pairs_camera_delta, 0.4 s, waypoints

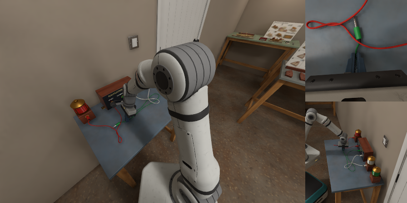R -167 118 659, -22 80 56, -58 -57 58, 3. Base. Camera 564, 0 -71 -70

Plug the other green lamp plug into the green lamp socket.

position x=+40 y=-18 z=+16 rotation rx=+0.2 ry=+1.0 rz=+1.1 grip=-3 | base forward=+0 left=+0 turn_left=+0.0
